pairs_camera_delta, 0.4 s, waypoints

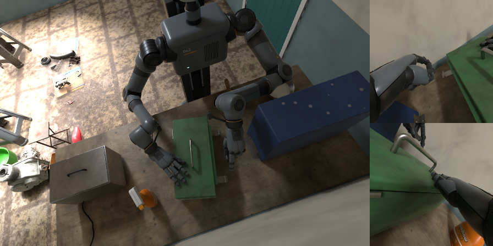R -47 207 900, 41 63 66, 58 39 -72, 29, tips 57 103 74, 33 143 96, 6 153 101, -22 144 97. L 184 134 802, 2 62 78, -17 -77 62, 0, tips 36 -77 95, 30 -110 121, 6 -40 65, -13 -38 59. Camera 973, -14 -40 -90

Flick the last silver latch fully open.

R: position x=-2 y=-4 z=-1 rotation rx=+3.6 ry=-2.5 rz=+0.3 grip=-11 thumb thumb_x=+1 thumb_y=+0 thumb_z=+0 index index_x=-1 index_y=-6 index_z=+7 middle middle_x=+0 middle_y=-16 middle_z=+15 ring ring_x=+1 ring_y=-7 ring_z=+7 | L: position x=-1 y=-7 z=-10 rotation rx=+0.3 ry=+0.4 rz=+0.6 thumb thumb_x=+1 thumb_y=+0 thumb_z=+0 index index_x=+0 index_y=+1 index_z=+0 middle middle_x=+0 middle_y=+0 middle_z=+0 ring ring_x=+0 ring_y=+0 ring_z=+0
